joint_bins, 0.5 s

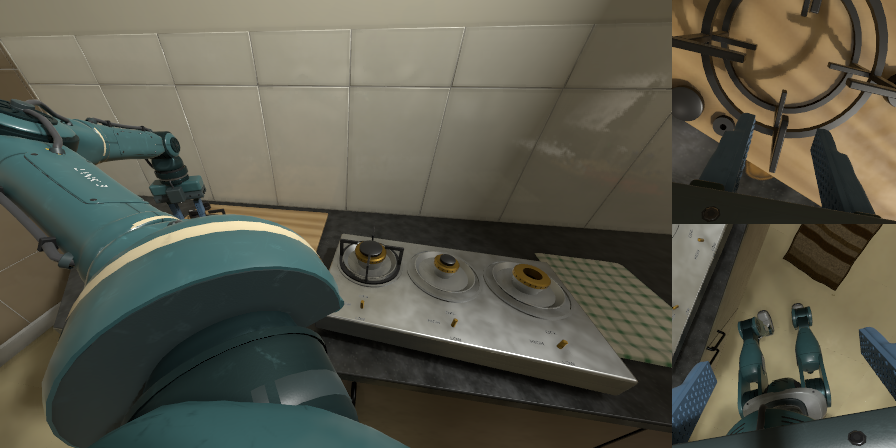R joints 140 21 -97 70 -48 115 -124, 403 -107 479, 0 0 -100, 0 -100 0, 110. L joints 58 131 -93 68 121 -74 10, -16 751 140, 1 0 -100, 98 -21 1, 44. Torso joints 407. Base. Head 60 34. Camera 73 77 494, 41 72 -56, 87 -50 0

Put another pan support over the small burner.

128 128 128 128 128 128 128 255 130 126 124 127 128 130 127 103 128 128 128 128 128 128
